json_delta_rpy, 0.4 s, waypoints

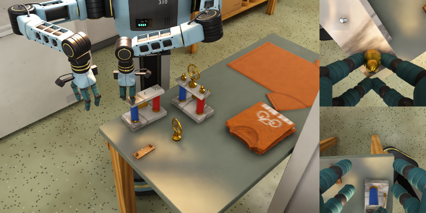R 436 -282 240, 0 0 -100, -87 -49 0, 49, tips 19 -33 131, 19 33 131, -19 32 131, -19 -32 131. L 338 -135 153, 0 0 -100, 99 -15 0, 15, tips 19 15 130, 19 -16 130, -19 -6 131, -19 4 131. Base. Camera 1320 -154 985, -73 11 -67, 15 99 0

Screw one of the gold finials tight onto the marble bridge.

{"right": {"position": {"x": 0.3, "y": 0.0, "z": -0.2}, "grip": 0.45, "thumb": {"thumb_x": 0.0, "thumb_y": -0.2, "thumb_z": 0.0}, "index": {"index_x": 0.0, "index_y": -0.2, "index_z": 0.1}, "middle": {"middle_x": 0.0, "middle_y": -0.3, "middle_z": 0.1}, "ring": {"ring_x": 0.0, "ring_y": 0.2, "ring_z": 0.1}}, "left": {"position": {"x": -5.1, "y": 2.0, "z": 0.4}, "rotation": {"roll": 0.0, "pitch": 0.1, "yaw": -21.2}, "grip": 0.00, "thumb": {"thumb_x": -0.2, "thumb_y": -17.5, "thumb_z": -8.0}, "index": {"index_x": 0.0, "index_y": 29.2, "index_z": -15.8}, "middle": {"middle_x": 0.0, "middle_y": 29.5, "middle_z": -19.7}, "ring": {"ring_x": 0.0, "ring_y": -29.8, "ring_z": -20.5}}, "base": {"forward": -0.1, "left": 0.0, "turn_left": 0.0}}
